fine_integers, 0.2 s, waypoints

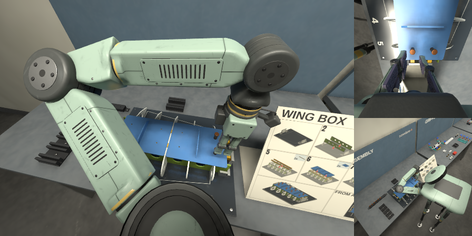R 439 -137 134, 0 0 -100, 98 -20 0, 31. Base. Head 0 49. Camera 234 0 482, 66 0 -75, 0 -100 0
43883,-13731,13401,-24285,-19875,-47,3055,0,0,0,-17,8486

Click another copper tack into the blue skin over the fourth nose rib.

43886,-13709,13399,-24273,-19872,-53,3055,86,1005,-1,-25,8486
